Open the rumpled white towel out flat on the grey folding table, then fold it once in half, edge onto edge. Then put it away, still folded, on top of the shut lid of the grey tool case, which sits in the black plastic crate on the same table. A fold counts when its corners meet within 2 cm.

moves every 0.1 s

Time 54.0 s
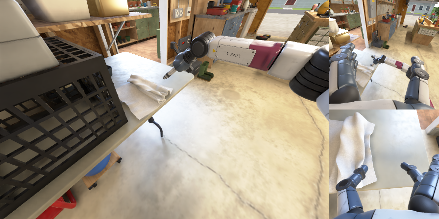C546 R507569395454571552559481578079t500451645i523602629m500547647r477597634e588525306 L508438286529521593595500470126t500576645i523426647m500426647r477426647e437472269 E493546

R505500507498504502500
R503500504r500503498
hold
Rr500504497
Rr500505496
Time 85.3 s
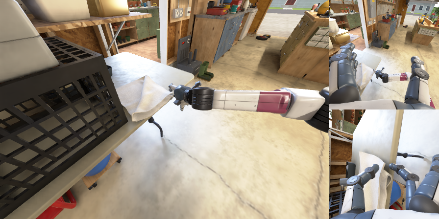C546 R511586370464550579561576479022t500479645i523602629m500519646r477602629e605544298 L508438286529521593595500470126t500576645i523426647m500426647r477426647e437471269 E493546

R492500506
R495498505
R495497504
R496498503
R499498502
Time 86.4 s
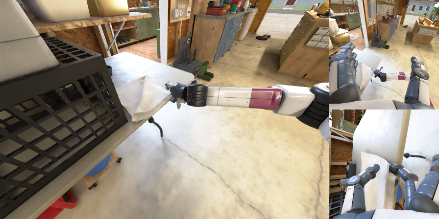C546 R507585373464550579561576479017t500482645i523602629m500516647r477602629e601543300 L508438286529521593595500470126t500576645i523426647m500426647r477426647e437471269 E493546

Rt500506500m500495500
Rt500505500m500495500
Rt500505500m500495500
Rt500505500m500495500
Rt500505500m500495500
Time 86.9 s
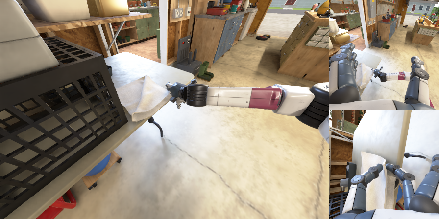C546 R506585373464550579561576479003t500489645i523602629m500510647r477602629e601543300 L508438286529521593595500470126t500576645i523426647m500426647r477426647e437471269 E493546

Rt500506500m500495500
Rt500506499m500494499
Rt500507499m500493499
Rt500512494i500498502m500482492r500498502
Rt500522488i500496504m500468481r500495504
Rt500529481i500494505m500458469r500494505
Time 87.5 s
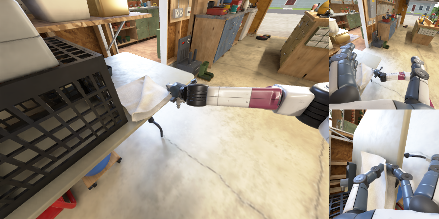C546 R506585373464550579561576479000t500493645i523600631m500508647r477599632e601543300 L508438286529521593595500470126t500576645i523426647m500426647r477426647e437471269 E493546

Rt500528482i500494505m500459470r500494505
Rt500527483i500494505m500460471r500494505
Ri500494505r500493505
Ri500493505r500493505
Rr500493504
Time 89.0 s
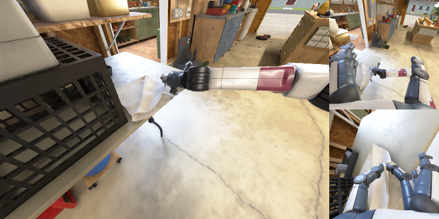C546 R501572373456551574577564502000t500494645i523583643m500507647r477578645e600530302 L508438286529521593595500470126t500576645i523426647m500426647r477426647e437471269 E493546

R477475502505486488500i500496502
R474478501505486488500i500498500
R471480501505487488500i500498501e477478506
R468482502506487488500
R465485502506486488500
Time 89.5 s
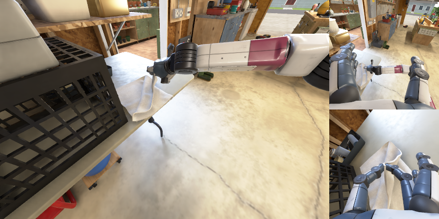C546 R486560374450554568585544528000t500494645i523578645m500507647r477578645e588517305 L508438286529521593595500470126t500576645i523426647m500426647r477426647e437472269 E493546

R464488502505486488500
R462490502505486489500
R460493501506486489500
R460497501507486489500
R460500502508486491500
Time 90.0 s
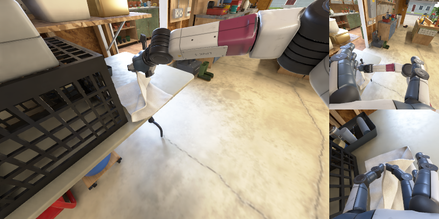C546 R465556374445558560582522554000t500494645i523578645m500507647r477578645e569508307 L508438286529521593595500470126t500576645i523426647m500426647r477426647e437472269 E493546

R460503502510486493500
R461507502511486494500
R462511501511486494500
R464513501512486494500
R466516502512486494500
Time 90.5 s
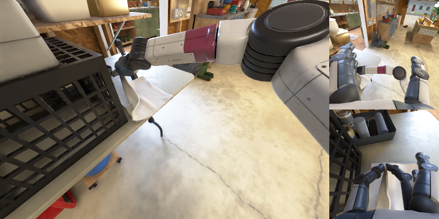C546 R443561375436554555564497577000t500494644i523578645m500507647r477578645e551512307 L508438286529521593595500470126t500576645i523426647m500426647r477426647e437472269 E493546

R468519502511486494500
R471521502511486494500
R475524502511486494500
R479525502511486495500
R482526502511486495500t500526484
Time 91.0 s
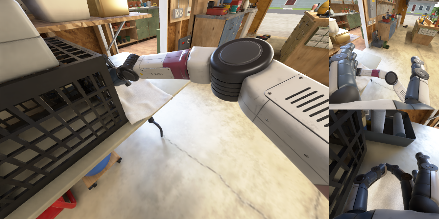C546 R428573376428551547541475588000t500494644i523578645m500507647r477578645e537524307 L508438286529521593595500470126t500576645i523426647m500426647r477426647e437472269 E493546

R486525502511487495500
R490524501510488495500
R493521501509490495500
R495518501507491496500
R496514501505493497500
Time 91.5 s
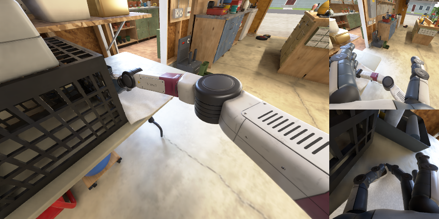C546 R424584376424551541521459589000t500494644i523578645m500507647r477578645e531541304 L508438286529521593595500470126t500576645i523426647m500426647r477426647e437472269 E493546

R498511500504496498500
R498506500503498499500
hold
R500501500
hold
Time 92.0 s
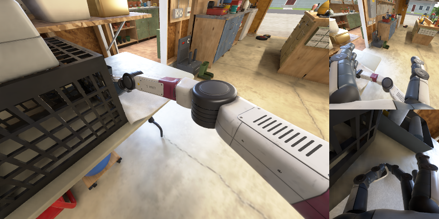C546 R423586376423550540518456588000t500494644i523578645m500507647r477578645e529544303 L508438286529521593595500470126t500576645i523426647m500426647r477426647e437472269 E493546

hold
hold
Rt500519488i500505497m500468479r500505498
Rt500503496i500514492m500488492r500514492
Rt500489500i500519488m500507499r500519489
Rt500486501i500515491m500511500
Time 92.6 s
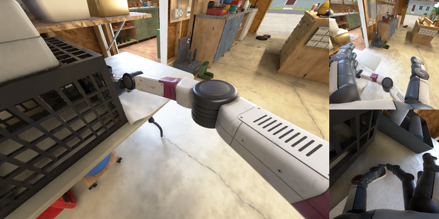C546 R423586376423550540518456588000t500492644i523589639m500510647r477589639e529544303 L508438286529521593595500470126t500576645i523426647m500426647r477426647e437472269 E493546

Rt500486502i500512491m500511500r500512491
Rt500488501i500508494m500507500r500508493
Rt500496500m500502500
Rt500501500
Rt500502500
Rt500502500
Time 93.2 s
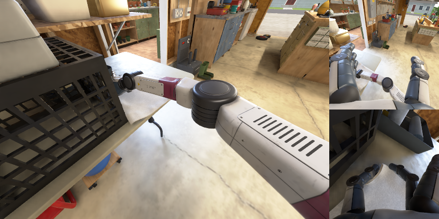C546 R423586376423550540518456588021t500480645i523603629m500518646r477602629e529544303 L508438286529521593595500470126t500576645i523426647m500426647r477426647e437472269 E493546

R496499501500500501500
R491497503500500502500
R489494503500500503500
R491491503500501503500
R495485502498503503500
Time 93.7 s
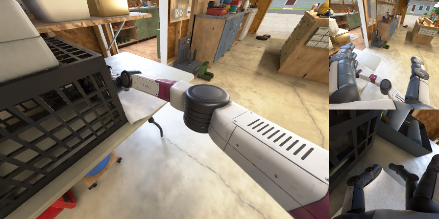C546 R419584377422548540519457588020t500480645i523603629m500518646r477603629e524546301 L508438286529521593595500470126t500576645i523426647m500426647r477426647e437472269 E493546

R500478502496505503500
R506472502495506503500
R512471500494506503500
R520473497493507503500
R530477493492509502500
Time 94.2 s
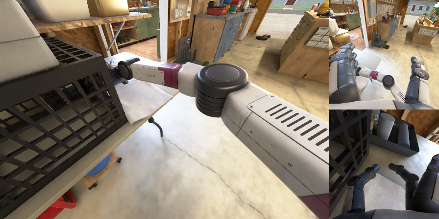C546 R424570377424547544531467589020t500480645i523603629m500518646r477603629e533533305 L508438286529521593595500470126t500576645i523426647m500426647r477426647e437472269 E493546

R539480490491510502500
R544482488491510502500e542445501
R547483487491510502500e542453498
R547482487490511502500e545467497
R547483487490511502500
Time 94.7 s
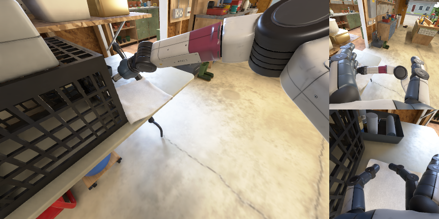C546 R445561373430551550548481586020t500480645i523603629m500518646r477603629e555509307 L508438286529521593595500470126t500576645i523426647m500426647r477426647e437472269 E493546

R547484487490510502500
R547487487490511502500
R547490487490511502500
R546496488490511503500
R544500490491511506500
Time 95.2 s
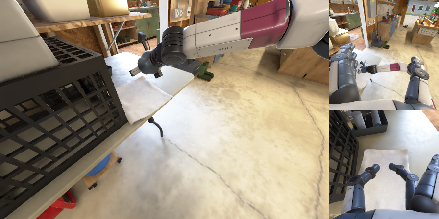C546 R470554366438557554565498576020t500480645i523603629m500518646r477603629e578501303 L508438285529521593595500470126t500576645i523426647m500426647r477426647e437471269 E493546

R541505491491512508500
R539508491491512510500
R537512491491512511500
R537515492492512511500
R537518493492512510500
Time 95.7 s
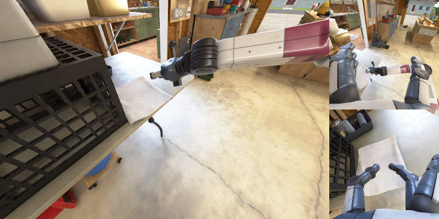C546 R493559361441555559579524556020t500480645i523603629m500518646r477603629e600509298 L508438285529521593595500470126t500576645i523426647m500426647r477426647e437471269 E493546

R536519493492512511500e535529487
R533518493492511510500e532528486
R530516494493510509500e527523486
R526514495494509508500
R521512496495507506500
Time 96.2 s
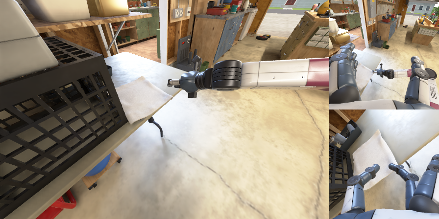C546 R511567358444554563582545535020t500480645i523603629m500518646r477603629e616522291 L508438285529521593595500470126t500576645i523426647m500426647r477426647e437471269 E493546

R515508496497505504500
R511506497498504503500
R506503499
R502501500
hold
hold
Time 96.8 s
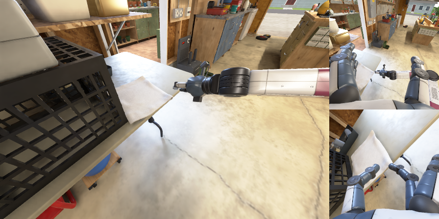C546 R516570357445553565582550529020t500480645i523603629m500518646r477603629e620525288 L508438285529521593595500470126t500576645i523426647m500426647r477426647e437471269 E493546

R499501502501498498500
R497501503501496496500
R496501504502494494500
R495501505503493492500
R495502506504492490500
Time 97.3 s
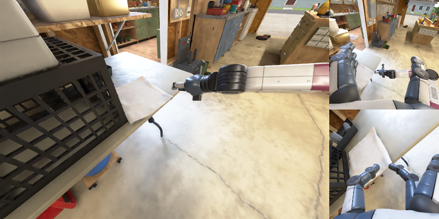C546 R514571358445556562583542537020t500480645i523603629m500518646r477603629e617521290 L508438285529521593595500470126t500576645i523426647m500426647r477426647e437471269 E493546

R494502507505490488500
R493502508505490487500
R492503508505489487500
R492503507505489486500
R493502508505489486500
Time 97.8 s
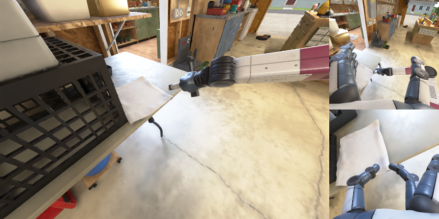C546 R510572362447563557581518556020t500480645i523603629m500518646r477603629e609512294 L508438285529521593595500470126t500576645i523426647m500426647r477426647e437471269 E493546

R493502508505489487500
R492502508505489487500
R492503507505489486500
R492503507505489486500
R493502508505489487500
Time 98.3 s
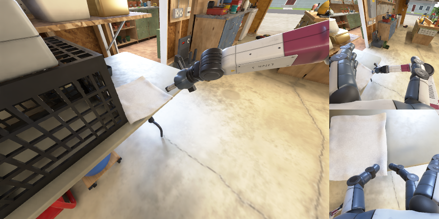C546 R507573366451569553570495571020t500480645i523603629m500518646r477603629e598503297 L508438285529521593595500470126t500576645i523426647m500426647r477426647e437471269 E493546

R493502508505489487500
R493503507505489487500
R493504506505490488500
R495504505505491489500
R496503504504493491500
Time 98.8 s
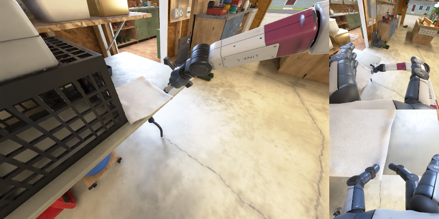C546 R503576370458575551550472582020t500480645i523603629m500518646r477603629e588499300 L508438285529521593595500470126t500576645i523426647m500426647r477426647e437471269 E493546

R497503503502495493500
R497504503502496495500
R496508504
R496511504
R498513504
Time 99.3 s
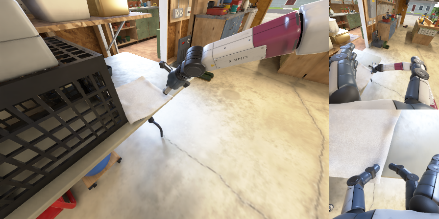C546 R501578371461577551542466584020t500480645i523603629m500518646r477603629e584500301 L508438285529521593595500470126t500576645i523426647m500426647r477426647e437471269 E493546

R499513503
R499513502
R499511502
R499506502
R500502501
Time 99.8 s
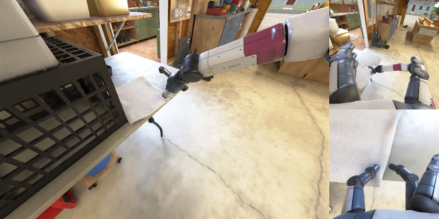C546 R501585373461577551542466584020t500480645i523603629m500518646r477603629e582504303 L508438285529521593595500470126t500576645i523426647m500426647r477426647e437471269 E493546

R502500501
R503500502
R504500504
R504500505
R504500504
